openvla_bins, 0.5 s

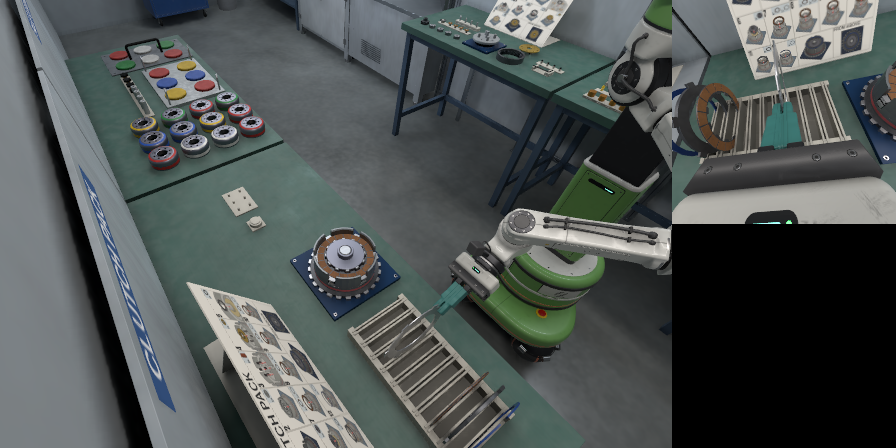R 229 181 767, -71 70 5, -57 -61 55, 2. Base. Camera 1721, 1 -66 -75

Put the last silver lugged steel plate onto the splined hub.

108 80 128 73 162 137 1 128 128 128
